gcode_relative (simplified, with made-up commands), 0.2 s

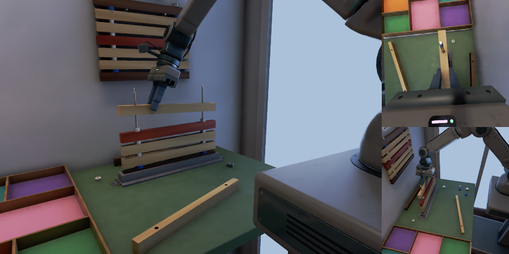R 619 221 217, -4 42 -91, 99 10 0, 17. Base. Camera -103 461 315, 87 -45 -21, -46 -89 -1

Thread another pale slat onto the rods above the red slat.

G91 G1 X-0.3 Y-0.2 Z-22.4 A0.0 B0.0 C0.0 S0.3
